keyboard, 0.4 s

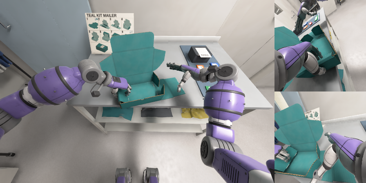R 177 394 361, -76 64 -11, -13 1 99, 96, tips 15 -37 106, 27 144 96, 4 153 102, -17 145 97. L -86 455 304, -7 100 5, -94 -5 -33, 37, tips 15 -21 125, 23 -73 125, 7 -73 125, -10 -41 65. Base. Head 0 54. Camera 1326, 0 81 58, 100 0 0

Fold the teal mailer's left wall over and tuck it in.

R> a5 f16 w6 k2 q2 j14 L> x2
